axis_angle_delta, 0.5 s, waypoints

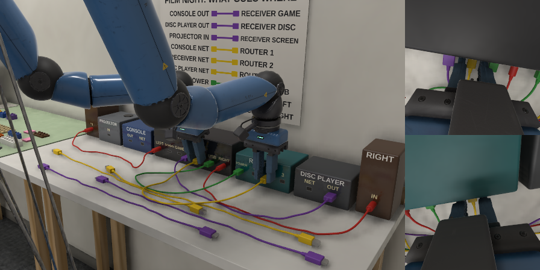R 556 -257 44, 6 1 -100, -1 -100 -1, 24. L 554 -40 45, 33 1 -94, 1 -100 0, 24. Base. Camera -265 -700 426, 75 59 -29, 62 -79 0

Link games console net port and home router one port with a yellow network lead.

right position: -3.1 -3.9 4.7; rotation: -0.04 -0.18 -0.98 23.8; gripper: 2.8
left position: -3.7 3.9 5.1; rotation: 0.00 -0.02 1.00 22.7; gripper: 2.8
base: 0.0 0.0 0.0
